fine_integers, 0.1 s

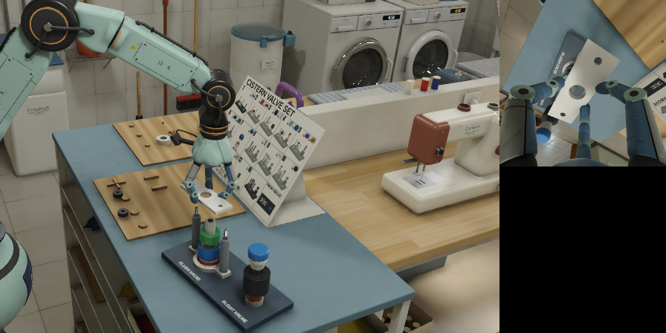R 488 -128 188, -3 1 -100, 96 28 -3, 47, tips 0 -39 147, 23 17 144, -22 17 144. Base. Camera 73 -1218 902, 37 79 -48, 92 -39 6
48820,-12814,18837,-18674,-24887,254,4680,0,-3853,14663,2257,1691,14441,-2162,1694,14434,0,0,0

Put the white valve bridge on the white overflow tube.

48943,-14874,18485,-18604,-24972,360,3208,0,-2287,14243,1583,876,14145,-1494,873,14134,3,17,-1
